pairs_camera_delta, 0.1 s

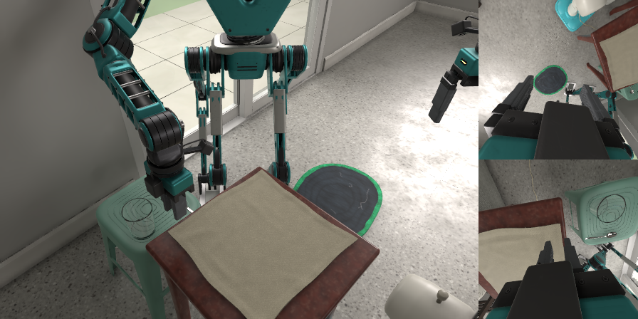R -139 106 727, -1 74 67, -71 -47 52, 25. L 431 -89 646, 0 74 68, -100 3 -4, 94. Camera 1146, 0 -73 -68

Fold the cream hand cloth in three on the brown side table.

R: position x=-12 y=+1 z=-4 rotation rx=+0.9 ry=+2.0 rz=+1.5 | L: position x=+0 y=+0 z=+0
